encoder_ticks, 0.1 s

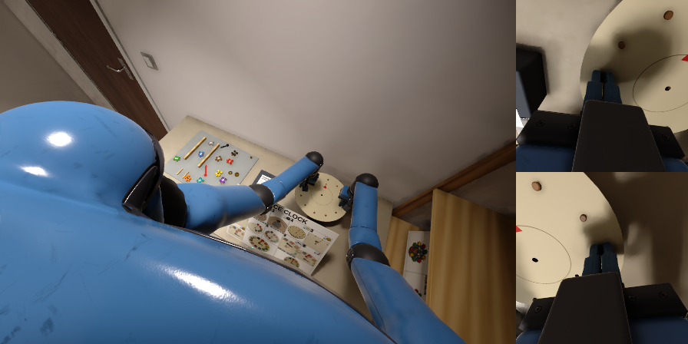R joints -8 28 54 1 -82 5, 590 -145 87, 0 2 -100, 4 -100 -2, 7. L joints -17 30 51 0 -81 19, 583 63 89, 1 0 -100, 4 -100 0, 7. Torso joints 828. Base. Camera 89 34 938, 45 27 -85, 52 -86 0
1961,2369,2663,2058,1114,2106,7,1857,2392,2629,2049,1129,2265,7,828,0,0,2048

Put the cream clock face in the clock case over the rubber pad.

1961,2377,2630,2054,1140,2108,0,1856,2402,2590,2048,1156,2267,0,828,0,0,2048
